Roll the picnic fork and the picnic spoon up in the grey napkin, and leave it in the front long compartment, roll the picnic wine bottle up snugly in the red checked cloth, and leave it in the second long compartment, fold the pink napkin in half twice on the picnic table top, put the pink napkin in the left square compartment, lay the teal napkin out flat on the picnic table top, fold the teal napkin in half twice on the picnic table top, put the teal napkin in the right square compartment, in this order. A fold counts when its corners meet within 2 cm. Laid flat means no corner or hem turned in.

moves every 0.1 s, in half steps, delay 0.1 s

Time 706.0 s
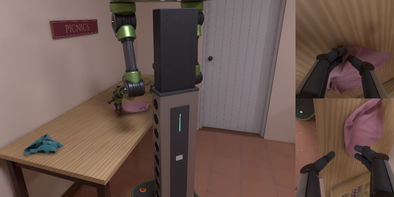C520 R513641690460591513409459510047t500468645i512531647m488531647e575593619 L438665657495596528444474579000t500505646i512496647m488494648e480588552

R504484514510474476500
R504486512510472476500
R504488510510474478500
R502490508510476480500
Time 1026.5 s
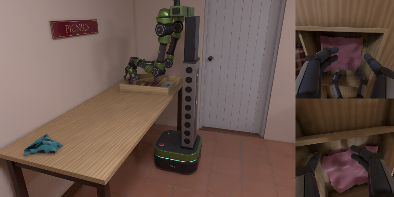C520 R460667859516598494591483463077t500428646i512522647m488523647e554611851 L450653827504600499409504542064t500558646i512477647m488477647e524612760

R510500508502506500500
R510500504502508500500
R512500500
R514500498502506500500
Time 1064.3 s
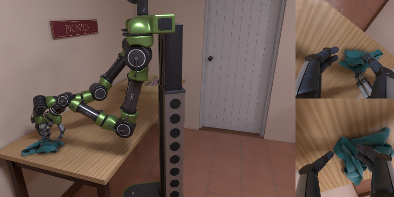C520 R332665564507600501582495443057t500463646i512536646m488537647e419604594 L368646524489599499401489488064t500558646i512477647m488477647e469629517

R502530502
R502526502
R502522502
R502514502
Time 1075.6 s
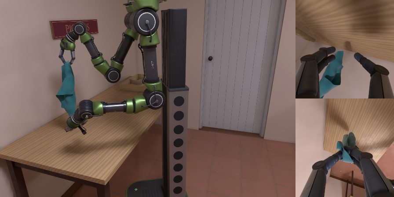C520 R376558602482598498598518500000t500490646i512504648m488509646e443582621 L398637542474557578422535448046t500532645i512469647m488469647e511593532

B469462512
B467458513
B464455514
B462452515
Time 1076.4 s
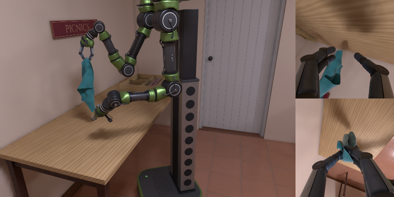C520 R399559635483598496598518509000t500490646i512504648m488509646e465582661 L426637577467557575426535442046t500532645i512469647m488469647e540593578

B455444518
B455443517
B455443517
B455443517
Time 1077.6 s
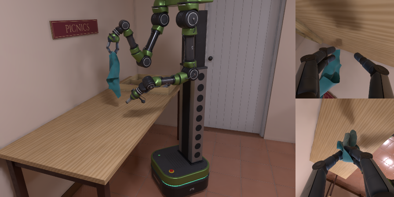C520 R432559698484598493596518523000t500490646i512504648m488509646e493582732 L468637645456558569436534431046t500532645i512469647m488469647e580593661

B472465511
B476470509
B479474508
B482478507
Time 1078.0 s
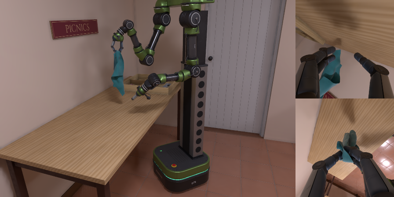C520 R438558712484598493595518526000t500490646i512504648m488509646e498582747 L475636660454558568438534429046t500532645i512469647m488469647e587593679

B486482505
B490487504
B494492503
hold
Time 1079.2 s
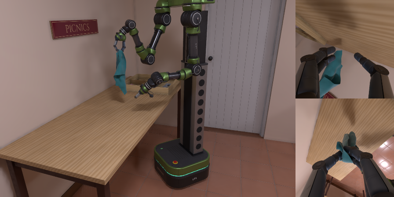C520 R441558718484598493594518528000t500490646i512504648m488509646e499582753 L479637667453558567439534428046t500532645i512469647m488469647e589593687

hold
hold
hold
hold
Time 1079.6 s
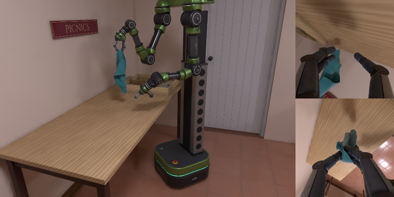C520 R441559718484598493594518528000t500490646i512504648m488509646e499582753 L479637667453557567439535428046t500532645i512469647m488469647e589593687

hold
hold
hold
hold
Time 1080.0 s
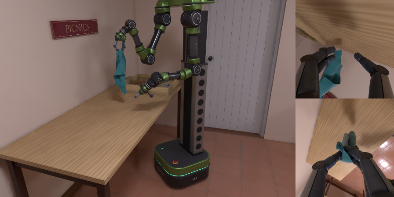C520 R441559718484598493594518528000t500490646i512504648m488509646e499582753 L479637667453557567439535428046t500532645i512469647m488469647e589593687

hold
hold
hold
hold
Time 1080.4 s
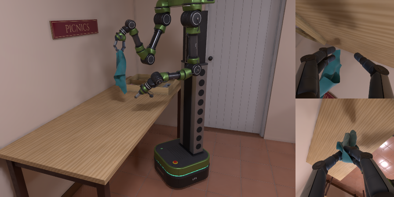C520 R441559718484598493594518528000t500490646i512504648m488509646e499582753 L479637667453557567439535428046t500532645i512469647m488469647e589593687

hold
hold
hold
hold
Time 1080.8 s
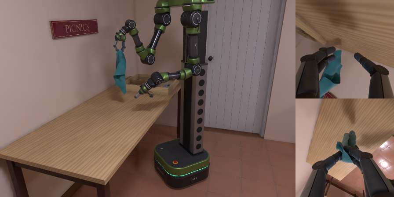C520 R441559718484598493594518528000t500490646i512504648m488509646e499582753 L479637667453557567439535428046t500532645i512469647m488469647e589593687

hold
hold
hold
hold
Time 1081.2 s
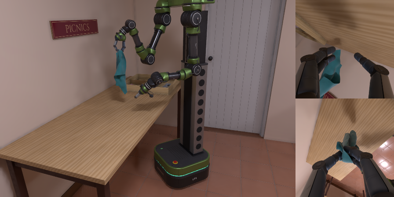C520 R441559718484598493594518528000t500490646i512504648m488509646e499582753 L479637667453557567439535428046t500532645i512469647m488469647e589593687

hold
hold
hold
R502498500498502500500 L502494502500498502500t500498500i500502500m500502500
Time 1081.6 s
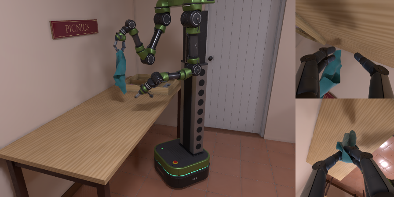C520 R441559718484598493594518528000t500490646i512504648m488509646e499582753 L479637667453557567439535428046t500532645i512469647m488469647e589593687

R500498498 L502486502500496502500m500501500
R500498494496506500500 L502478504500492502500t500494499i500505499m500505499
R500500492494508500500 L502468504500488504500t500499500i500501500m500501500
R502500490492510500500 L502462504502486506500t500495499i500504499m500504499
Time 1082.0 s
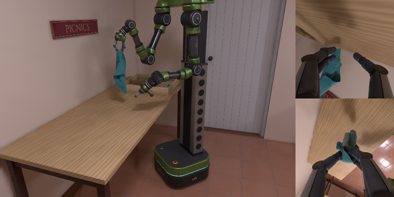C520 R440558717484598491595518525000t500490646i512504648m488509646e499582753 L479634667450557565442534426039t500528645i512472646m488472646e591593688

R502500488492512500500 L502454504502484506500t500499501i500501501m500501501
R502498486490512498500 L500450506502480508500t500496500i500503500m500503500
R502498484490514498500 L500446506502478508500t500501501i500499501m500499501
R502498484488516498500 L500446508502478508500i500499500m500500501
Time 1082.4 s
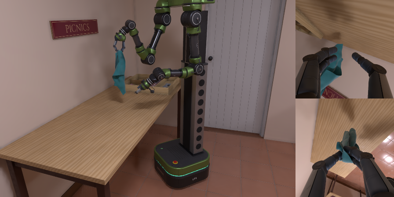C520 R440559715484598487597518517000t500490646i512504648m488509646e500582752 L478626667441554560449533420035t500526645i512474647m488474646e596592690

R502498482488516500500 L500446508502478510500i500499500m500499500
R502498482488516500500 L498450508502478510500
R502498482488516500500 L498452508502478510500m500501500
R500500482488514498500 L498458508502478508500
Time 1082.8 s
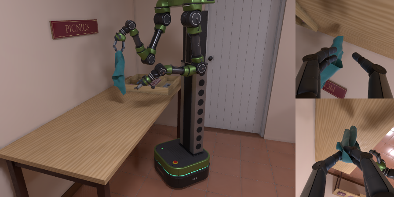C520 R440558711483597482598519507000t500490646i512504648m488509646e501582752 L478617668431550552458531415037t500528646i512473647m488473647e601591691

R500500482488516498500 L498462508500478508500
R500500482490516498500 L496468506500480512500
R500500482490516500500 L494472506498484516500
R500500482488516500500 L494474506496488520500
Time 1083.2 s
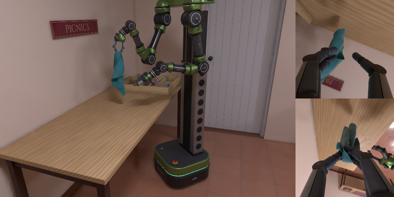C520 R440559708482596478598518497000t500490646i512504648m488509646e501581751 L476612669423546544466529410037t500528646i512473647m488474647e606590691

R502500482488516498500 L494476506496490522500
R502500484488516498500 L494476504496490522500
R502500484488514498500 L494478504494490522500
R500498484488514500500 L492478504494490522500
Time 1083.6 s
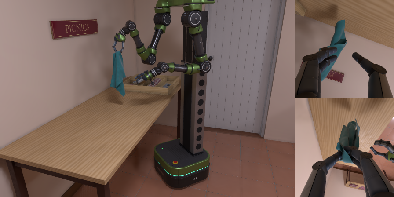C520 R440559705480594473598517487000t500490646i512504648m488509646e502582750 L475608669415537538469523408037t500528646i512473647m488474647e610589691

R500498482488516500500 L490478504494492524500
R500498482488516498500 L488480504494492524500
R502500482488516498500 L488482504494492522500
R502500482490516498500 L488484504494490522500
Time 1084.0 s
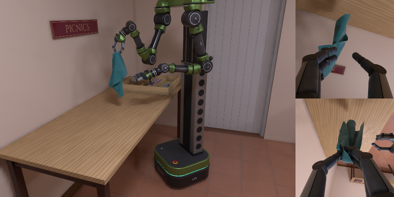C520 R439559701478592468596515477000t500490646i512504648m488509646e502581749 L473604670409527533471515406037t500528646i512473647m488474647e612588690

R502498482490516500500 L488484502496490522500
R502498482488516500500 L488484502496492522500
R502498482488516500500 L488486502494492522500
R502500484488516498500 L486488502494492524500
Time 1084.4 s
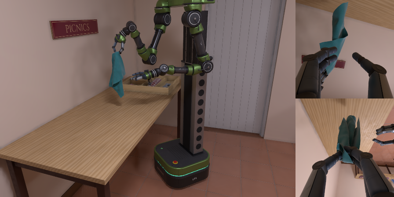C520 R439559698476590465594513467000t500490646i512504648m488509646e503581748 L470602669405516527474510404037t500528646i512473647m488474647e613588688

R502500484488514498500 L484492502494492524500
R502500484490514498500 L484494502496492522500
R502500484490514498500 L484494504496492520500
R502498486492512500500 L486494502496492518500
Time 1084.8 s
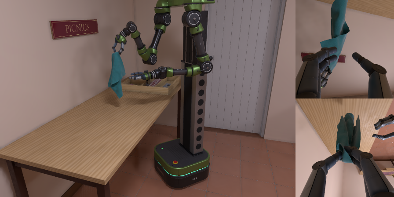C520 R439559695473588461591509459000t500490646i512504648m488509646e504581747 L467601669403505522478504403037t500528646i512473647m488474647e611589686

R502498488492510500500 L488494502496494516500
R502498492494508500500 L492496502496496512500
R502498496494506500500 L494498502498498510500
hold
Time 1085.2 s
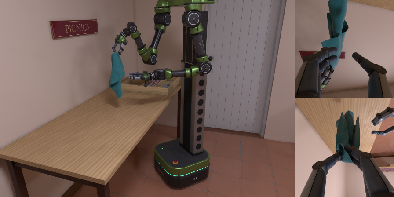C520 R439559693471587459588507454000t500490646i512504648m488509646e504581746 L465600669402498519481500402037t500528646i512473647m488474647e609590685

R502498502498502500500
R502498502
hold
L502498502
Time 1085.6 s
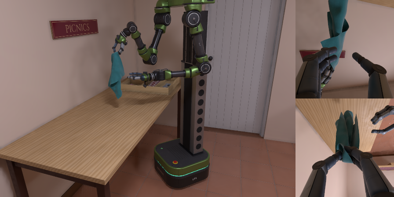C520 R439559693471587459588507453000t500491646i512504648m488509646e504581746 L465600669402496519481500402037t500528646i512473647m488474647e608590685

hold
hold
hold
R502498504
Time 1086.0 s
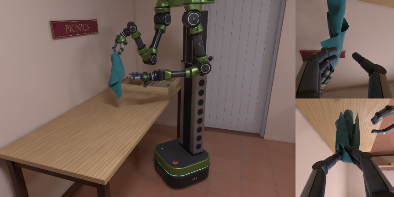C520 R439559693471587459588507453000t500491646i512504648m488509646e504581746 L465600669402496519481500402037t500528646i512473647m488474647e609590685

hold
hold
hold
R500502500500502500500 L502502504500498500500
R500504498500506500500 L500504504498496500500
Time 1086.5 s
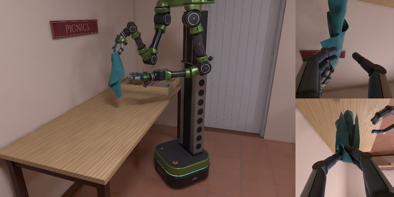C520 R439559693471587459588507453000t500491646i512504648m488509646e504581746 L465600669402496519481500402037t500528646i512473647m488474647e609590684

R496508494500510500500 L498506506498494500500
R494510492500512500500 L496508508500492500500
R490512488500516500500 L496510510500490500500
R488514486500518500500 L494514512500488500500
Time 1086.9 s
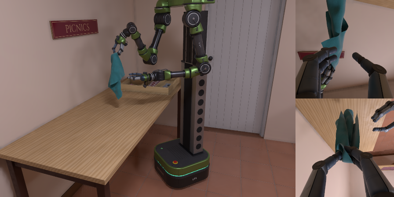C520 R438561691469587461585507447000t500491646i512504648m488509646e505581745 L464601670401496515485500401037t500528646i512473647m488474647e608590683

R486516486500520500500 L494516512500488500500
R486518488500520500500 L492516512500488500500
R488518488500520500500 L492516512500488500500
R488518488500520502500 L492516512500488500500
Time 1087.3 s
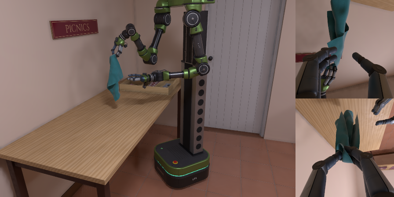C520 R435564689465587465578507438000t500491646i512504648m488509646e505580743 L463604672400496508492500400037t500528646i512473647m488474647e605591681

R488518486500522502500 L492514512500488500500
R486518486500522502500 L492514512500488500500
R486518486500520500500 L492514512498488500500
R486518488500520500500 L492516512498488500500
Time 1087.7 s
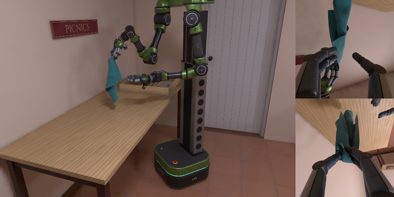C520 R432567686460587470570507429000t500491646i512504648m488509646e505579741 L461607673400496501499500400037t500528646i512473647m488474647e601592679

R486518488500520500500 L494516512500488500500
R488518488500520500500 L494516512500488500500
R488516488498520500500 L494514510500486500500
R486516488500520500500 L494516512500488500500
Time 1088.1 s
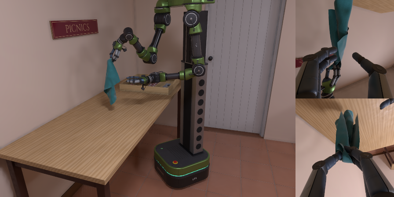C520 R430570684457587475561507421000t500491646i512504648m488509646e504577739 L460610675400496493507500400037t500528646i512473647m488474647e597592679

R486516488500520500500 L492516512500488500500
R486516488500520500500 L492516512500488500500
R486516488500520500500 L494514512500488500500
R488514488500518500500 L494512512500490500500
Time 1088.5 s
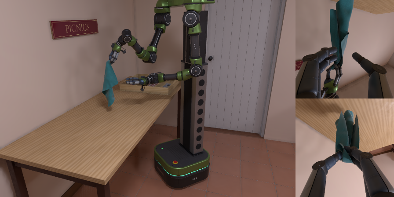C520 R427573682454587480551507415000t500491646i512504648m488509646e503575736 L459613676401496486514500401037t500528646i512473647m488474647e592593679

R492512492500514500500 L496510510500492500500
R496508494498510500500 L498508506500494500500
L498504504
hold
